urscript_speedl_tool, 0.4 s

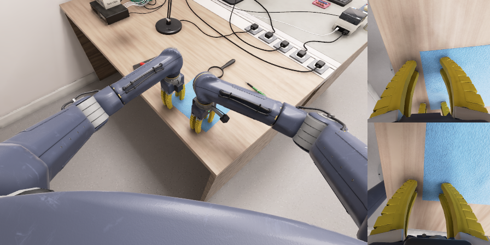R 78 712 437, 0 100 0, 71 0 70, 54. L -46 712 563, 0 100 0, 71 0 70, 53. Camera 1470, 0 85 53, 100 0 0

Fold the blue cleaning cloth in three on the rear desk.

speedl(in_tool([-0.001, 0.033, 0.004, -0.01, 0.00, 0.00]), a=5) # right
rq_move(222) # right
speedl(in_tool([0.000, 0.033, 0.006, -0.01, 0.01, 0.00]), a=5) # left
rq_move(223) # left
